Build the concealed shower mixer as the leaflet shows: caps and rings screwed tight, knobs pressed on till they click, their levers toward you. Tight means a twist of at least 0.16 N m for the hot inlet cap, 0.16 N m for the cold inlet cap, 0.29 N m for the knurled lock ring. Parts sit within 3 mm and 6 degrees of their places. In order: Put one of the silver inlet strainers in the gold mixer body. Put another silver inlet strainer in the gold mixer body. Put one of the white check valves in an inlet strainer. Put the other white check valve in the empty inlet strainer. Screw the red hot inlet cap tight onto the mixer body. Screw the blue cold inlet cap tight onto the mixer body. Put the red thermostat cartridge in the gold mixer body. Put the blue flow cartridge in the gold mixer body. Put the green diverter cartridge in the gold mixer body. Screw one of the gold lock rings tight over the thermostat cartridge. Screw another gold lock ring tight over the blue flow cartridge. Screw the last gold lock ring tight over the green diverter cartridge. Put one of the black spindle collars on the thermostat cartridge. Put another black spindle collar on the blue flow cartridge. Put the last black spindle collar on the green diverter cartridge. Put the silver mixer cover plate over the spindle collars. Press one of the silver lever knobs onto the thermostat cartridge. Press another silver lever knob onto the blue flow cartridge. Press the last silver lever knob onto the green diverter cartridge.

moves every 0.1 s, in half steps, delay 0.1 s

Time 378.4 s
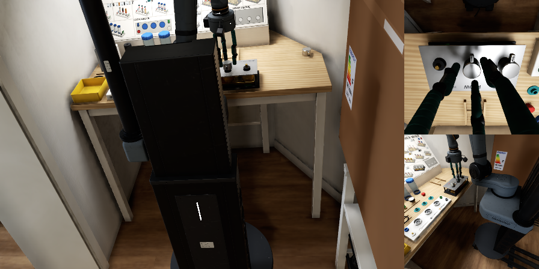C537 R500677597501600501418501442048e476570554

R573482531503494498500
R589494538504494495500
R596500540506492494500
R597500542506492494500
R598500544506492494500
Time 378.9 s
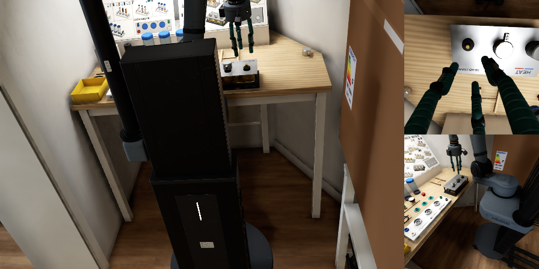C537 R521673607504600504422505437054e490574561

R598502544506494494500
R596502545507494493500
R596502545507492493500
R596500545507492493500
R597500547507492493500
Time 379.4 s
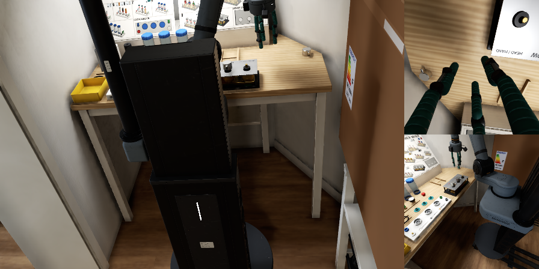C537 R547673619508599508427511433054e508582570

R595500548507492493500
R597502549507492493500
R598504548507494493500
R591504541507494493500
R582504538507494493500
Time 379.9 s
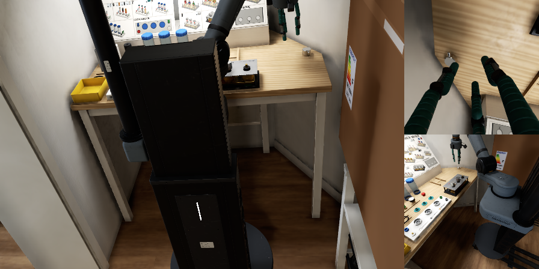C537 R573674631512598513432518429054e527599578

R568510532506494494500
R551528524
R534546516503498498500
R515556509
R503554505
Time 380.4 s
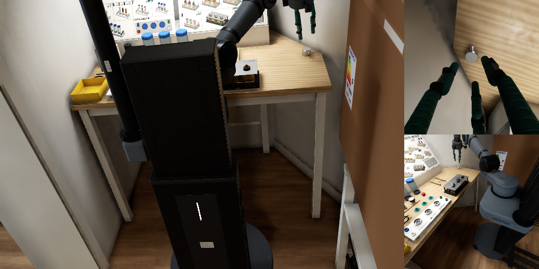C537 R587682637514598516436521427054e537615582

R499542503e494488494
R498526501e497488495
R502510499
hold
hold
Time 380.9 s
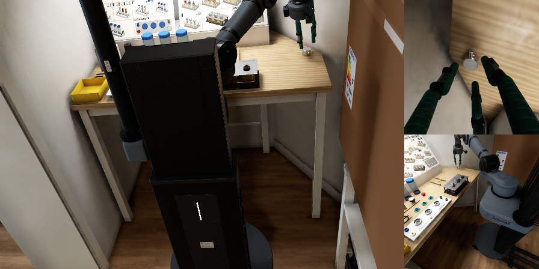C537 R587690637515598517436522427054e536614582

hold
hold
R500508500
R501518502
R502530503
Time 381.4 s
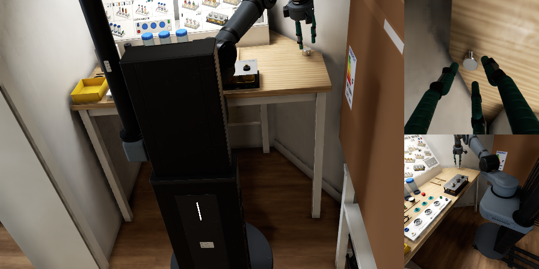C537 R587691638515597517436522427054e536614582

R503540505
R504542507
R504536507
R506522506
R504512502
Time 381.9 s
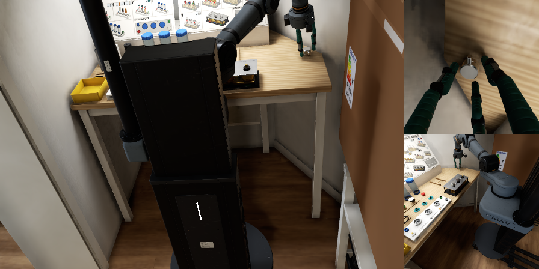C537 R588701639515598517436522427054e538621583

hold
hold
hold
R500500500500500500477
hold
hold
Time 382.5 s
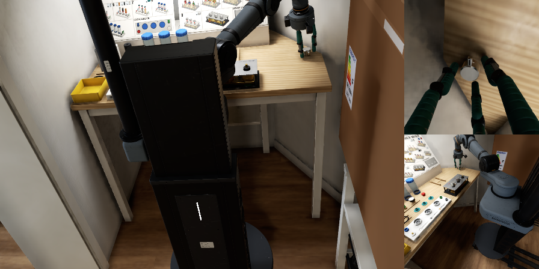C537 R588701639515597517436522427048e538621583

hold
hold
hold
hold
hold
